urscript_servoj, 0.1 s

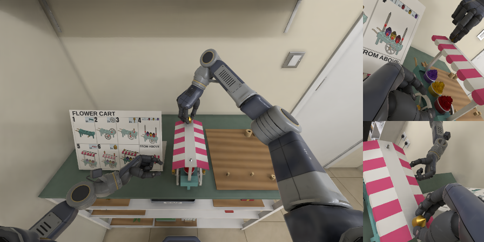R joints 7 92 -62 39 108 -111 -87, 531 -32 255, 0 0 -100, -64 77 0, 13, tips 15 32 125, 24 61 125, 7 59 125, -9 41 58, -21 40 53. L joints 107 54 -122 122 113 -27 7, 363 90 149, -2 -97 -26, -100 2 0, 14, tips 15 -26 124, 15 -68 126, 7 -44 74, -10 -40 66, -22 -40 59. Torso joints 540. Base. Head 0 41. Camera 117 1 609, 75 0 -66, 0 -100 0
servoj([0.1227, 1.5989, -1.0737, 0.6891, 1.8789, -1.9393, -1.5118]) # right
rq_move(221) # right
set_thumb([0.015, 0.032, 0.125]) # right
set_index([0.024, 0.061, 0.125]) # right
set_middle([0.007, 0.059, 0.125]) # right
set_ring([-0.009, 0.041, 0.058]) # right
set_little([-0.021, 0.040, 0.053]) # right
servoj([1.8703, 0.9432, -2.1364, 2.1286, 1.9747, -0.4769, 0.1271]) # left
rq_move(217) # left
set_thumb([0.015, -0.026, 0.124]) # left
set_index([0.015, -0.068, 0.126]) # left
set_middle([0.007, -0.044, 0.074]) # left
set_ring([-0.010, -0.040, 0.066]) # left
set_little([-0.022, -0.040, 0.059]) # left
set_torso([0.540])
set_base([0.000, 0.000, 0.0000])
set_head([-0.0003, 0.7214])

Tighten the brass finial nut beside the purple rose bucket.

servoj([0.1381, 1.5921, -1.0676, 0.7170, 1.8777, -1.9152, -1.4643]) # right
rq_move(255) # right
set_thumb([0.016, 0.042, 0.122]) # right
set_index([0.023, 0.056, 0.124]) # right
set_middle([0.006, 0.056, 0.124]) # right
set_ring([-0.011, 0.042, 0.056]) # right
set_little([-0.020, 0.040, 0.053]) # right
rq_move(216) # left
set_middle([0.006, -0.044, 0.074]) # left
set_base([0.000, 0.000, 0.0001])
